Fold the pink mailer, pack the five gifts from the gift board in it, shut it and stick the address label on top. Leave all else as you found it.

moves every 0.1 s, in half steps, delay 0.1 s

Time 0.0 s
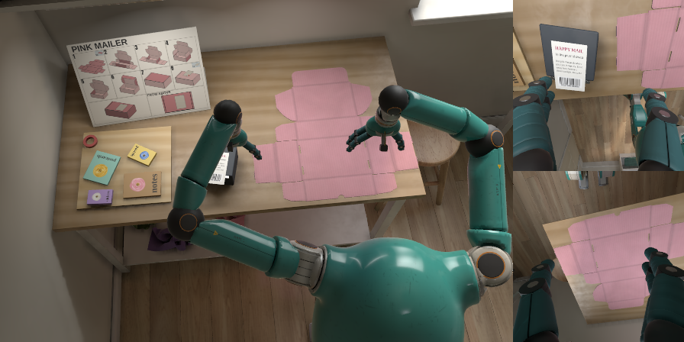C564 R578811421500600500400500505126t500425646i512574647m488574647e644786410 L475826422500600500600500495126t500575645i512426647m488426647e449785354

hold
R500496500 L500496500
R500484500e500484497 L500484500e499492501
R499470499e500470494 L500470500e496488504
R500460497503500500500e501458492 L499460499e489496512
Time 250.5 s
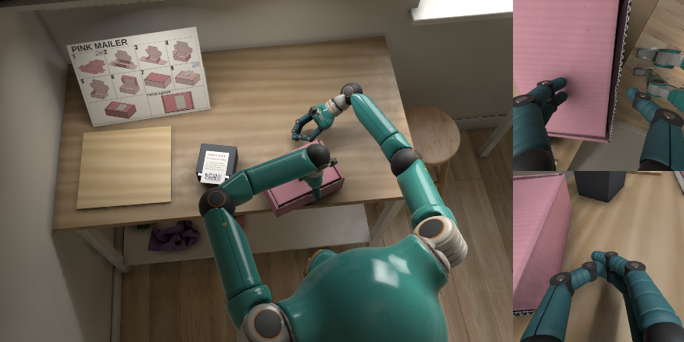C564 R525862458426558465457500590000t500502641i512498643m488499643e602824412 L531849407496599509541510410087t500551646i512448646m488446646e468785365

Lm500506501
R504496504 L500508500497500500500i500504501m500506501
R531474523502506496500 L503500495510500505500m500507501
R561452539502512490500 L502492487523500511500i500504502m500507501
R575442530502520485500 L485492484528498513500i500504501e486474494
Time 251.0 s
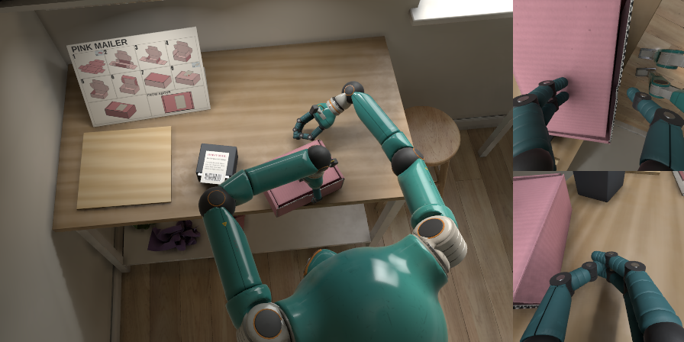C564 R531857462427560469461501592000t500502641i512498643m488499643e607822414 L531848406491598519541521411083t500551646i512450647m488451647e468783365

R574444514501526480500 L467502484523498511500i500502500m500504500
R565446504501528477500 L468506497514500506500i500500499m500501500
R550448496503528479500 L477506513505500503500i500498500m500498500
R536448489504530478500 L483502523i500498500m500497500
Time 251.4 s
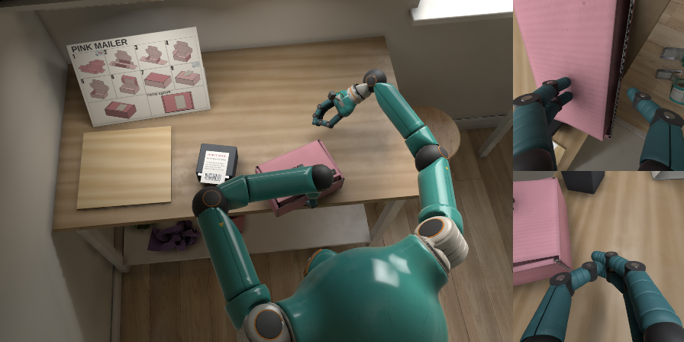C564 R544846464432571483479503598000t500502641i512498643m488499643e625818412 L525848405486594530540534415081t500551646i512452647m488454647e464781363

R522450483501530477500 L486500529500500500500m500497500
R508450476501528477500 L485500535m500497500
R502452475501528477500 L485502537
R497450476501528477500 L485500537m500498499
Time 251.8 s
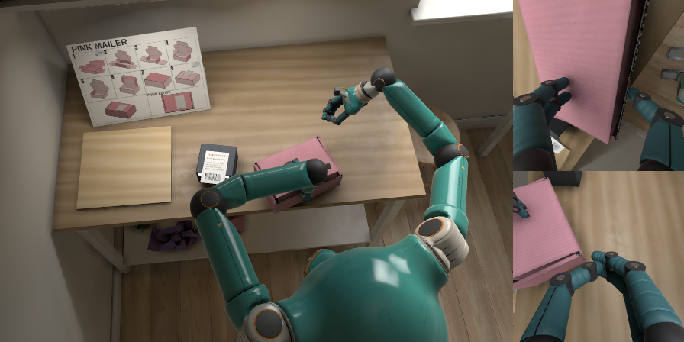C564 R549834460445583501505502600000t500502641i512498643m488499643e633811412 L522849412485594531540534415084t500552646i512451647m488450647e464782363

R496454477503526479500 L484500536m500500499
R498472486502516487500 L487500533t500498499i500500499
R499492496 L490502528m500501500
L493502519e504494502
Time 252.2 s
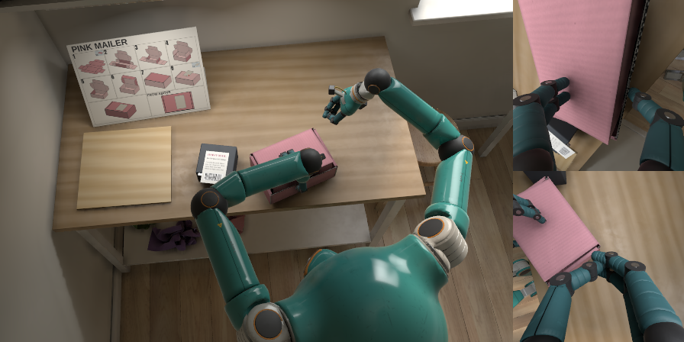C564 R549828457454588509517499599000t500502641i512498643m488499643e633806414 L519849419485594530540534415084t500551645i512450647m488450646e464783363

R500500500 L495500512
hold
hold
Lt500498501
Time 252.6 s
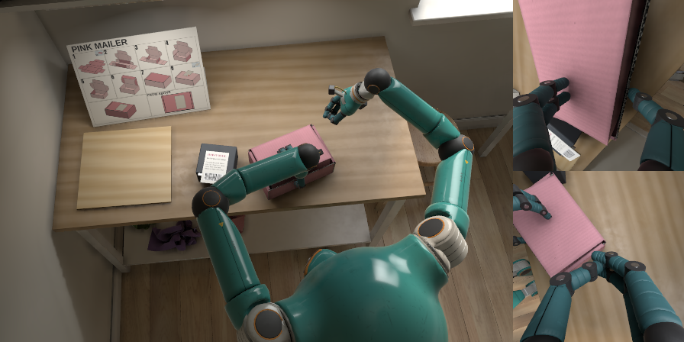C564 R549828457454588508517500599000t500502641i512498643m488499643e633806414 L518849421485594531540534415084t500551645i512450646m488450646e464782363

Li500500501
L501498499503500500500
L513490491508502503500m500501501
L524478484512504505500i500501500
L530466495511502506500t500501500
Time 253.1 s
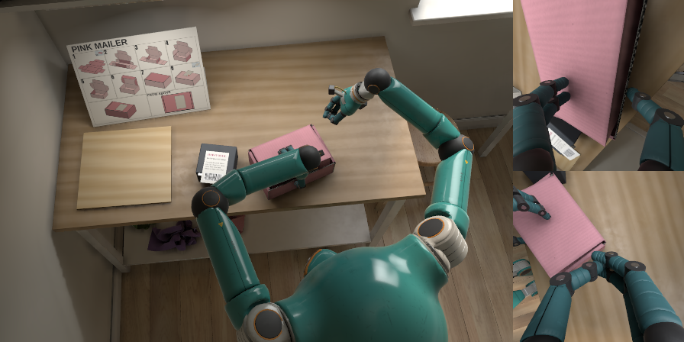C564 R549828457454588508517500599000t500502641i512498643m488499643e633806414 L520847420484592535538538416083t500550646i512450647m488450647e465780363

L526460509510500505500
L515472511
hold
L500500500
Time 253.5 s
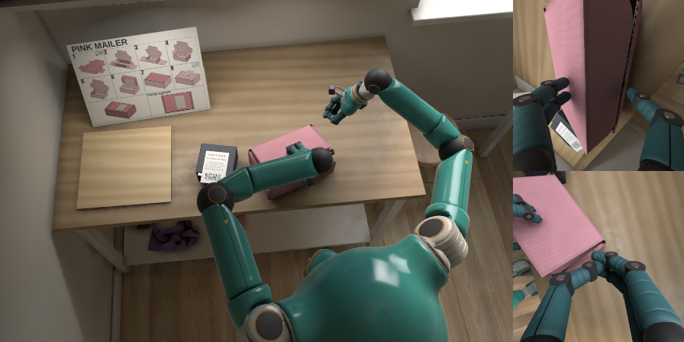C564 R549828457454588508517500599000t500502641i512498643m488499643e633806414 L524840421482590540537544418083t500550646i512450647m488451647e468777364

hold
Lm500500499
hold
L501498499497500500500t500505500i500495500m500495499
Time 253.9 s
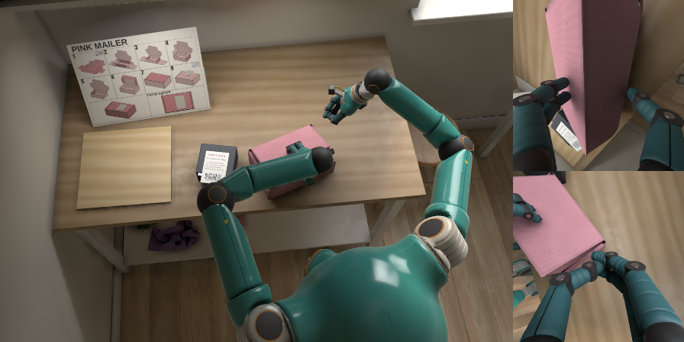C564 R549828457454588508517500599000t500502641i512498643m488499643e633806414 L524840421482590540537544418083t500551646i512450647m488451647e468777364

L509490484489500497500t500509500i500492500m500491500
L519482467481500490500
L521474463475500487500i500496500
L516474467471500488500m500499500
